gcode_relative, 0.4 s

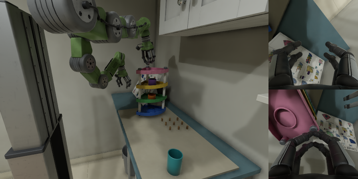R 517 343 382, 23 9 -97, -34 94 0, 0, tips 18 -6 146, 18 6 146, -18 5 146, -18 -6 146. L 357 528 167, 16 14 -98, -66 75 0, 66, tips 18 41 147, 18 -41 147, -18 -41 147, -18 41 147. Base. Camera 147 -586 478, 25 92 -29, 96 -26 0

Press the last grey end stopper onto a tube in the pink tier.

T1 G91 G1 X0.4 Y-0.6 Z1.2
T1 M100 (thumb) 0.0 8.5 -4.7
T1 M100 (index) 0.0 -12.4 -7.6
T1 M100 (middle) 0.0 -13.0 -7.8
T1 M100 (ring) 0.0 12.8 -7.6
